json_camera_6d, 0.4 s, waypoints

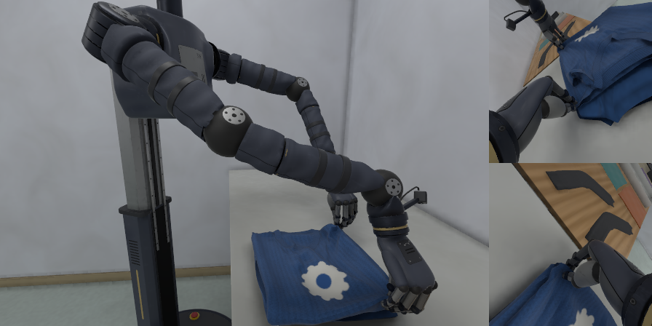R 300 267 498, -7 89 45, 36 44 -82, 3, tips 16 34 125, 21 52 126, 7 52 126, -13 48 122, -28 49 109. L 298 197 819, 3 100 9, -9 -9 99, 0, tips 14 -46 125, 22 -53 126, 4 -49 127, -13 -47 122, -28 -49 109. Base. Camera 447, -2 -97 -23
{"right": {"position": [0.300, 0.267, 0.498], "rotation": [0.931, -0.100, 0.352, 0.358, 0.440, -0.823], "gripper": 0.003, "thumb": [0.016, 0.034, 0.125], "index": [0.021, 0.052, 0.126], "middle": [0.007, 0.052, 0.126], "ring": [-0.013, 0.048, 0.122], "little": [-0.028, 0.049, 0.109]}, "left": {"position": [0.298, 0.197, 0.819], "rotation": [-0.995, 0.040, -0.092, -0.095, -0.089, 0.991], "gripper": 0.000, "thumb": [0.014, -0.046, 0.125], "index": [0.022, -0.053, 0.126], "middle": [0.004, -0.049, 0.127], "ring": [-0.013, -0.047, 0.122], "little": [-0.028, -0.049, 0.109]}, "base": [0.000, 0.000, 0.000]}

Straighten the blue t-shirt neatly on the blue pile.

{"right": {"position": [0.300, 0.267, 0.498], "rotation": [0.931, -0.103, 0.351, 0.359, 0.438, -0.824], "gripper": 0.000, "thumb": [0.020, 0.074, 0.104], "index": [0.019, 0.028, 0.114], "middle": [0.005, 0.040, 0.119], "ring": [-0.013, 0.047, 0.121], "little": [-0.028, 0.050, 0.109]}, "left": {"position": [0.297, 0.197, 0.823], "rotation": [-0.995, 0.037, -0.092, -0.095, -0.103, 0.990], "gripper": 0.000, "thumb": [0.020, -0.083, 0.103], "index": [0.019, -0.028, 0.115], "middle": [0.005, -0.036, 0.119], "ring": [-0.013, -0.047, 0.122], "little": [-0.028, -0.050, 0.109]}, "base": [0.000, 0.000, 0.000]}
